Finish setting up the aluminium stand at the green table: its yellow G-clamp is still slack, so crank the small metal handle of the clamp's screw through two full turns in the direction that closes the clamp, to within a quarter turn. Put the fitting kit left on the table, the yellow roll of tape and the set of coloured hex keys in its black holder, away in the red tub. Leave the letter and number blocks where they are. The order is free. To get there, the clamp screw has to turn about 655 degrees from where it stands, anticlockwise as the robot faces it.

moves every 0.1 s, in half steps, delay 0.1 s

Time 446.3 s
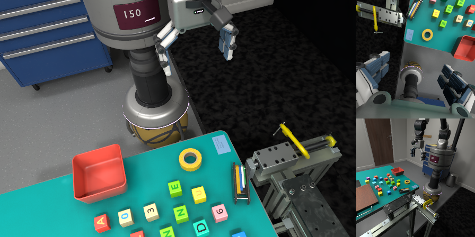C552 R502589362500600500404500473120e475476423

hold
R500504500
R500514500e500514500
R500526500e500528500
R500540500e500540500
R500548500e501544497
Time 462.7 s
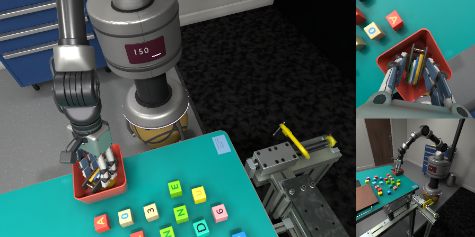C552 R436646328488597480412500548050e446531405

R500456500
R507426503498498501500
R516410511499498505500
R539412525495496515500
R560426541490494522500
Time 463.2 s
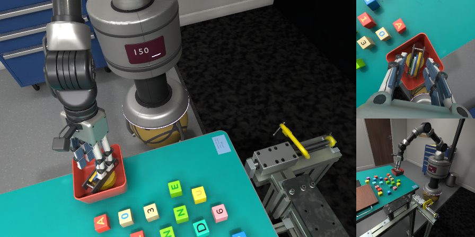C552 R437632329487597479412499547050e447522410

R577448549488490526500
R586464553486488527500
R593484553483484527500
R596498554483482527500
R592510551482480525500
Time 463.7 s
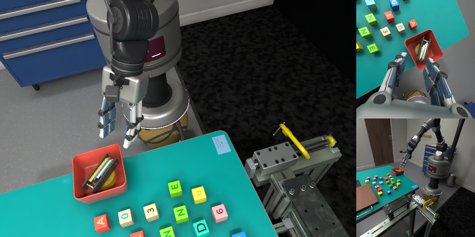C552 R457619342469588465410484539050e463508425

R592520551480478524500
R590530555479476520500
R588534556478476518500
R582536558477478516500
R580538561473478514500
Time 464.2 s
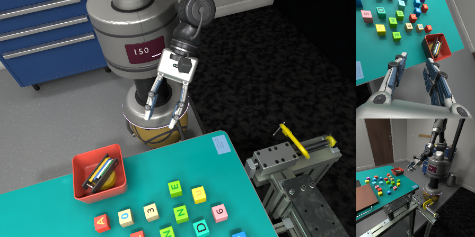C552 R479624355462574445408472526050e481509431

R580538561472478512500
R581538560473478510500
R581542556472478508500
R580544550470478509500
R580546547470478509500
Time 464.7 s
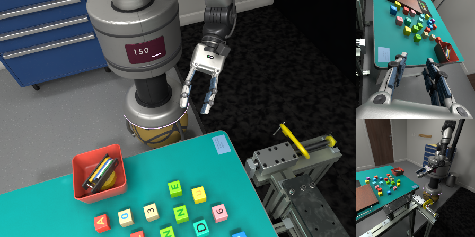C552 R502634372469551420407466515050e505522437

R583548543470476509500
R581550540473476510500
R582552534473476510500
R583554529473474510500
R584558526473474510500
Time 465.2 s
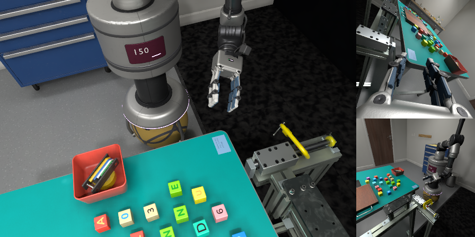C552 R523647383484526405408460505050e527548447

R585560523473474510500
R587560519473474510500
R588564517474472511500
R587564515476472510500
R583564513476474510500
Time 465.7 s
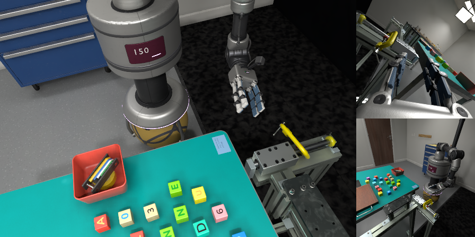C552 R544661388503503400412453496050e534581456

R580560512477474509500
R566552509482478509500
R549538507486482508500
R527520502
hold
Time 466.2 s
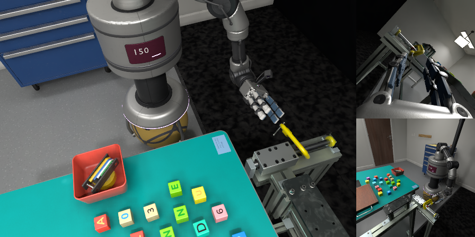C552 R564676392523484404417445489050e528608460

hold
hold
hold
hold
R506496480500500500474
